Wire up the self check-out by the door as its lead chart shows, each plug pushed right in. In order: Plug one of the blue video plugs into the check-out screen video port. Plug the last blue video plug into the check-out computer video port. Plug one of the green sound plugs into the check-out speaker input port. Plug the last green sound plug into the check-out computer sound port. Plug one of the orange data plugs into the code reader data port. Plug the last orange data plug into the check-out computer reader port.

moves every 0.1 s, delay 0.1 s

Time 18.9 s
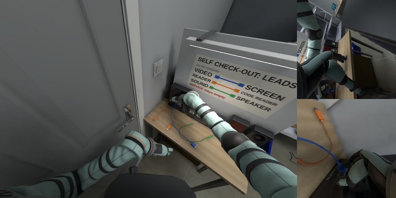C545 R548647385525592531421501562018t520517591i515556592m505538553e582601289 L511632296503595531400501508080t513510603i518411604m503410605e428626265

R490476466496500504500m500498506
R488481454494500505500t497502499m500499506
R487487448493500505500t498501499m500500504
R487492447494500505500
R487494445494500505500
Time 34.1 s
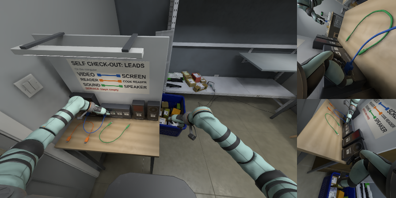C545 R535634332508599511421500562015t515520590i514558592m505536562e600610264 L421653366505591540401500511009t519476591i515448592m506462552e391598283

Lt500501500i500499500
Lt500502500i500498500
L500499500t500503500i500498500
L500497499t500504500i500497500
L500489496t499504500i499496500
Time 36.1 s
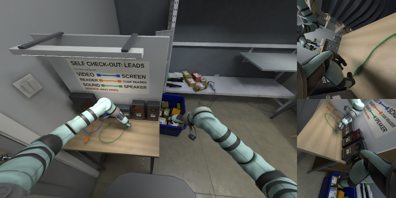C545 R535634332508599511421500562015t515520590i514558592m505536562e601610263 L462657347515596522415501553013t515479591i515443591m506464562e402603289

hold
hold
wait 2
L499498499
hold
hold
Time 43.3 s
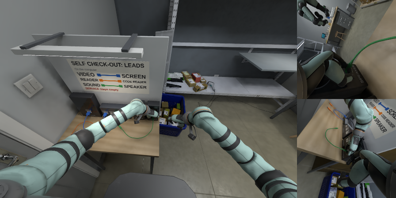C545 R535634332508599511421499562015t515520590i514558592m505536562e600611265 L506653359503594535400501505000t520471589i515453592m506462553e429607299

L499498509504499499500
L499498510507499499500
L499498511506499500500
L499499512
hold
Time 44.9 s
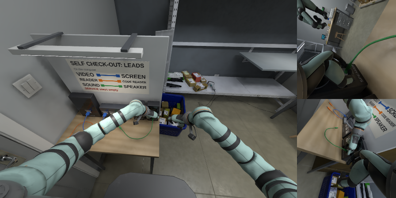C545 R535634332508599511421500562015t515520590i514558592m505536562e600610263 L505653356504593536400501507007t520475590i515449592m506462553e427608296

Lt497499500m500501505
L499498499499500500500t496500501m500501506
Lt496498501i500503500m500500507
Lt497496501i500505500
L500499499
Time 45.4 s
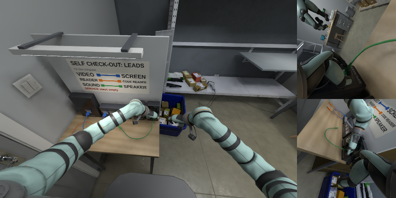C545 R535634332508599511421500562015t515520590i514558592m505536562e600610263 L505653356504594534400501508005t515474590i515448592m505464560e427608296

Lt500496500i501505500
Lt500499500i500501500
Lt501496497i501505497m500500499
Lt501490494i502511493m500500497
Lt502486491i503515490
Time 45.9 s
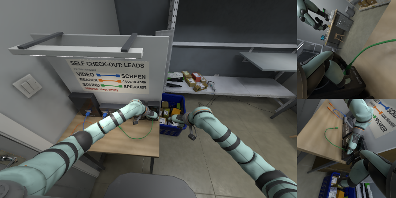C545 R535634332508599511421500562015t515520590i514558592m505536562e600610263 L505653355504594534400501508000t515470590i515451591m505463560e427608296

Lm500500497
Lt502484491i503516490m500500497
hold
Lm500500497
hold
hold
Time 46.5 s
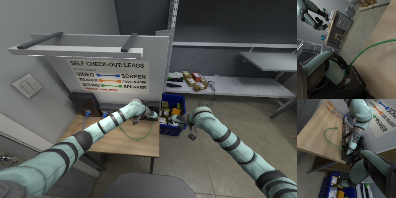C545 R535634331508599511421500562015t515520590i514558592m505536562e600610263 L505653355504594534400501508000t515470590i516452592m505463555e427608296

L500499501m500500498
L500499504
L500498506501500500500
L500498507m500499499
L500498507
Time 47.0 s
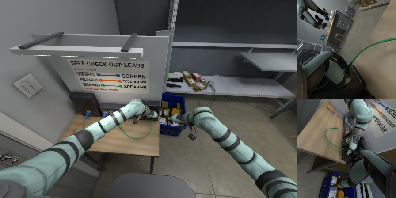C545 R535634332508599511421500562015t515520590i514558592m505536562e600610264 L506653357504594534400501508000t516470590i516452592m505463553e429607298

hold
hold
L499499503t500488494i502512493
L499499501t500496498i500504498
Lt500501500i501500500
Li501499500
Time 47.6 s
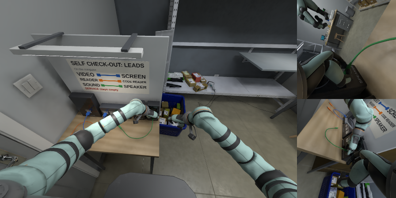C545 R535634332508599511421500562015t515520590i514558592m505536562e600610264 L506653357504594534400501508001t517471590i516452592m505462553e428607297

Lt500502500i500498500
L499497499t500502500i500498500
L499489495t500503500i500497500
L499481490500499500500
L494479482500495500500t499506501i499494500m500501503
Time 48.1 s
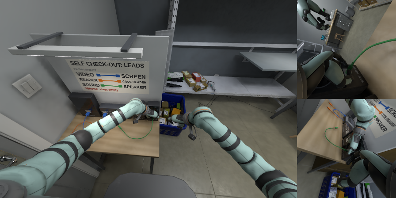C545 R535634331508599511421500562015t515520590i514558592m505536562e600610263 L505649355504594534400501508006t517474590i516448592m505462553e426607297

L488479474499490500500t499504501m500501506
L479480469498484500500t498503500m500501506
L471482469498480500500i499498500m500500505e474512475
L460487481498478500500m500500504
L450493496498478499500
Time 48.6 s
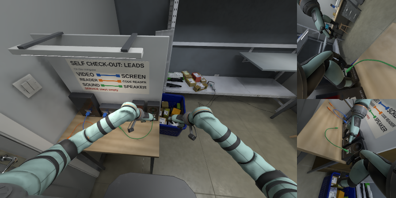C545 R535634332508599511421500562015t515520590i514558592m505536562e600610263 L491639342494595532403501476012t515478590i515443592m505464561e412611286

L445497504498479499500
L443500506498479500500
L443501507498479500500e475498476
L444502507498480500500
L451508507499482500500
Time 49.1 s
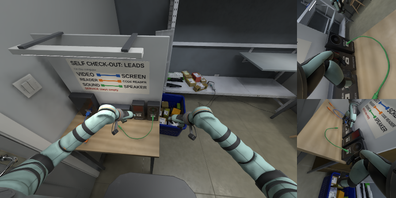C545 R535634332508599511421500562015t515520590i514558592m505536562e601610263 L461640345485596523419502441012t515478590i515442592m505464562e396610273

L459515507499485500500
L473524504500491500500
L486531502
L493528500
L497519499
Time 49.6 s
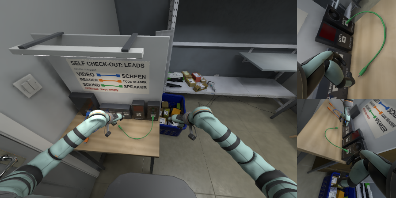C545 R535634332508599511421500562015t515520590i514558592m505536562e601610263 L447653347482596520429502430012t515478590i515442592m505464562e394611265

L499509498
hold
L500499499
hold
L501499499
L502505499
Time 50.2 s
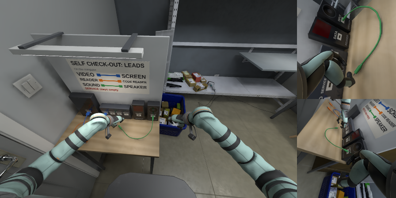C545 R535634332508599511421500562015t515520590i514558592m505536562e600610263 L447656347482596521429502430012t515478590i515442592m505464562e394612265

L503513498500500501500
L503517497
L503517497500499500500t500498501i500503500
L501514498t500495500i500505500
L500509498500500500500i500505500
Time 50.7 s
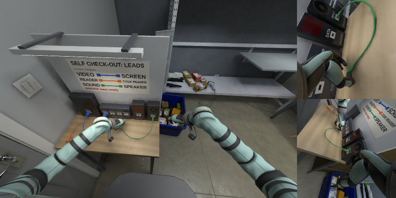C545 R535634332508599511421500562015t515520590i514558592m505536562e600610263 L448665346481596520430501429009t515476591i514445592m505464562e397615263

L500504499i501505500
Li501505500
Lt500499500i501505500
Lt500498500i500505500
Lt500498500i500505500
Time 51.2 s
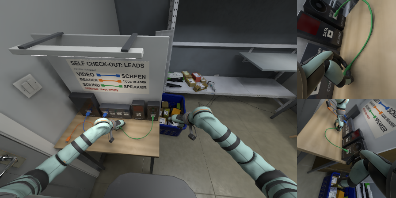C545 R535634332508599511421500562015t515520590i514558592m505536562e600610263 L448666346481596520429501429002t515473590i516452592m505464562e398615263

Lt500500499i500502499
Lt500496497i501505497m500500499
Lt501491495i502509494m500500497
Lt501490495i502509494
Lt501493497i501508496m500500497
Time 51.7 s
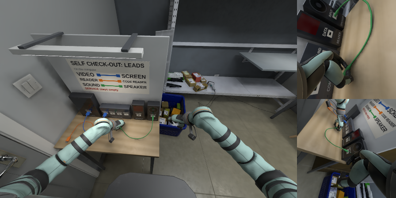C545 R535634332508599511421500562015t515520590i514558592m505536562e600610263 L448667346481596520429501429001t515472589i516453591m505464560e398615263

Lt501496499i501505498m500500497
hold
L500497499m500500497
L499490496
L499483494500501500500
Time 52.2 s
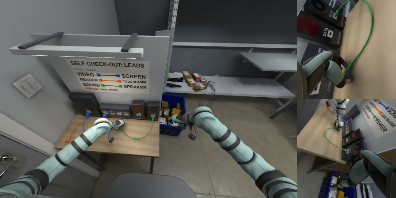C545 R535634332508599511421500562015t515520590i514558592m505536562e600610263 L447665346481596520429501429001t515472590i516453591m505464555e397615263

L500481494500507500500m500500498
L501483494500515500500
L502483495500522500500t500494498i500506497m500499498e480478513
L504483497500528500500t501493497i501507496e481474518
L509486501500531499500t501492497i502508496m500499499e488474525
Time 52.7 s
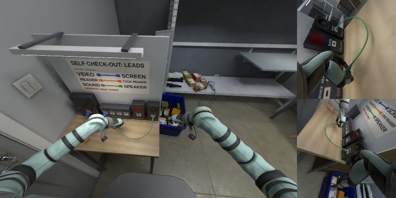C545 R535634332508599511421500562015t515520590i514558592m505536562e601610263 L449656344488596526410500455001t515472590i516454592m505463553e388605268

L513490505499532499500t501491496i502509495e497479529
L515494507499530500500t501490495i501510494
L515497509500525500500t501490495
L512498510500518499500t502488495i499511493
L509499510500511499500
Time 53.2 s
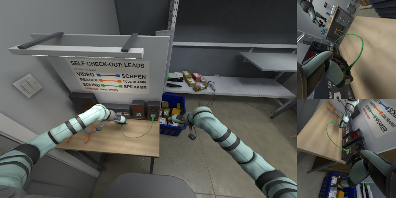C545 R535634332508599511421500562015t515520590i514558592m505536562e600610263 L456654348502596528400501504001t514471590i517454592m505462553e391599281

L505500512500506500500t502490496i501510494
L503501513t502492497i500509495
L501500508t502495498i500506497
hold
hold
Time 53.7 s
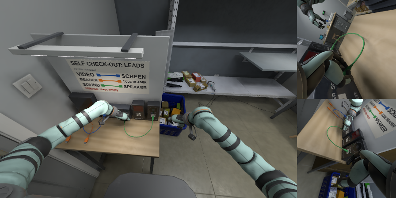C545 R535634332508599511421500562015t515520590i514558592m505536562e600610263 L458655353504596527400501509001t515472591i515454592m505462553e395599286

hold
L501497502496499501500
L502496506492500501500
L501497507
L501498505
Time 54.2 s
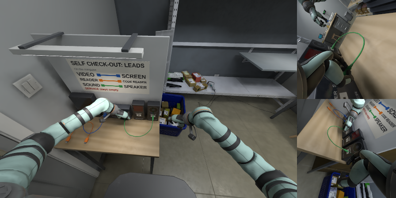C545 R535634332508599511421500562015t515520590i514558592m505536562e600610263 L458654355503598521400501509001t515472591i516454592m505462553e397598290

L500498502
L500497502
L500497503500499500500
L500497503t499493497i501507496
Lt499492497i501508495
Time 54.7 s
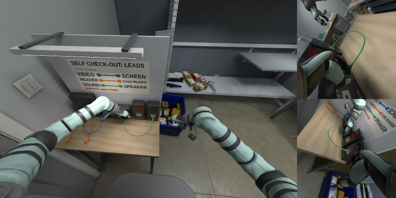C545 R535634332508599511421500562015t515520590i514558592m505536562e601610264 L458653357503598520400501508001t516472590i515454592m505462553e398597292

Lt499491496i502509494
L500498502t499490495i502510493
Lt500489495i503511493
L500498500t499488494i502512492
L500499495
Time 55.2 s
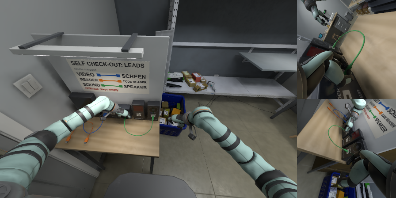C545 R535634332508599511421500562015t515520590i514558592m505536562e600610264 L458653357502598520400501508001t516472590i515454592m505462553e398597291

L500500491
L500499492t500490495i502510493
Lt500494498i501507496
Lt500495498i501506496
hold
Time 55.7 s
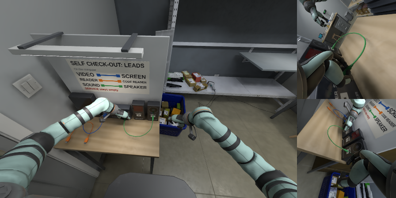C545 R535634332508599511421500562015t515520590i514558592m505536562e601610263 L458653354502598521400501508001t515472590i515454592m505462553e397598289

hold
L500499500
L499500501
L499499502
L500498503
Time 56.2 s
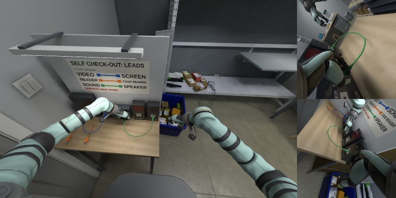C545 R535634332508599511421500562015t515520590i514558592m505536562e600610263 L458654355502598520400501508001t515472590i516454592m505462553e397598290

L500498504
L500498503
L500497502
L501497502
hold
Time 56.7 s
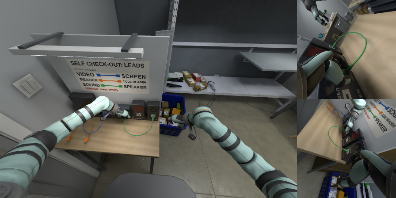C545 R535634332508599511421500562015t515520590i514558592m505536562e600610263 L458653357503598520400501508001t515472590i516454592m505462553e398597291

hold
L500498501t500493497i501508496
L501498503t501490495i502511493
L501497505t502487493i503514491
L501498506t501485492i503515489
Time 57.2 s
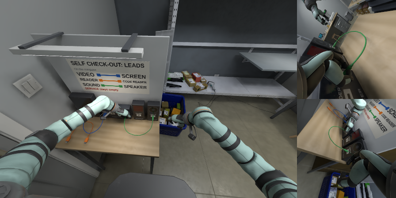C545 R535634332508599511421500562015t515520590i514558592m505536562e600610263 L458653359503598520400501508001t515471590i515454592m505462553e399597292

L501499506501500500500t502483491i504516488
L500498506505500500500t501484491
L500497508508500499500
L500497509506500499500
L500498508
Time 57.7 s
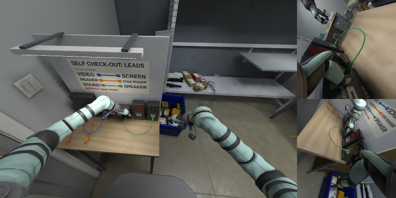C545 R535634332508599511421500562015t515520590i514558592m505536562e600610264 L459653361503596528400501509000t517471590i516454592m505462553e400598292

hold
hold
hold
L500498507501500500500
L500498508503500500500
L500498509504499500500
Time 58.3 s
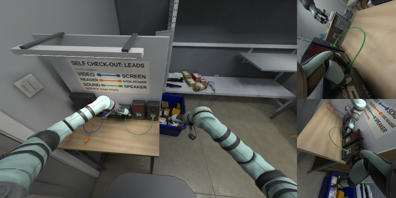C545 R535633332508599511421500562015t515520590i514558592m505536562e600610264 L459653362503596529400501509000t518471590i516454592m505462553e400599292

L500498509504499500500
L500498509
hold
hold
L499498504t499488494i503513492
L499498501t499496499i501505498
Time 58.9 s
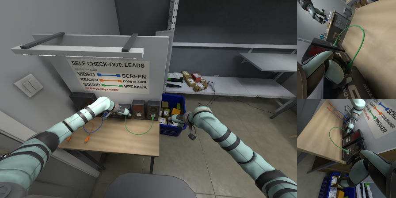C545 R535633332508599511421499562015t515520590i514558592m505536562e600611265 L459653363503594534400500509000t519471589i516454592m505462553e399599292

L499498501t500501500i500500499
Lt500501500i500499500
Lt500502500i500498500
L500497499t500503500i500498500
L500490496t500504500i500497500
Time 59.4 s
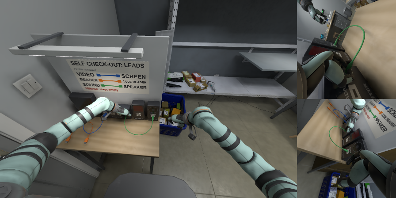C545 R535634332508599511421500562015t515520590i514558592m505536562e600610264 L459653362503594534400500509003t519473590i515451592m505462553e398599290

L499482493t500503500i500497499
L499477487t499500500
L499475481t498498501i500497500m500501504
L499477482t497499501i499498500m500502506
L499483486t497500500m500501507
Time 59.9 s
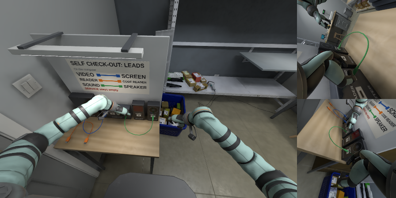C545 R535634332508599511421500562015t515520590i514558592m505536562e601610263 L458642355503594534400500508007t518475590i515447592m505463555e391594287

L500491492m500500505
Lt498500500m500499504
Lm500500502
Lm500500502
B499499500
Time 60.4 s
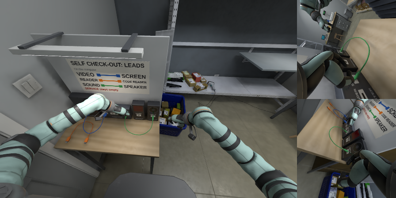C545 R535634332508599511421500562015t515520590i514558592m505536562e600610263 L458639353503594533400500508007t515475590i515446592m505464562e389593286

B494492499
B486480498
B478470498
B475466498
L505495495 B478470497
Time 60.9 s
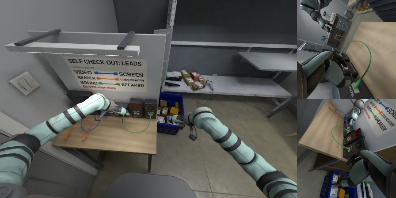C545 R536634330509599511421500562015t515520590i514558592m505536562e605610259 L460640352503594533400501509007t515475590i515446592m505464562e393593283

B486481498
hold
L490505507499500498500
hold
hold
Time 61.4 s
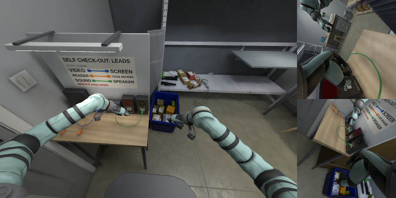C545 R534634332509599511421500562015t515520590i514558592m505536562e600611264 L457640353504594533400501508007t515475590i515446592m505464562e389593286

L506495496
hold
hold
hold
hold
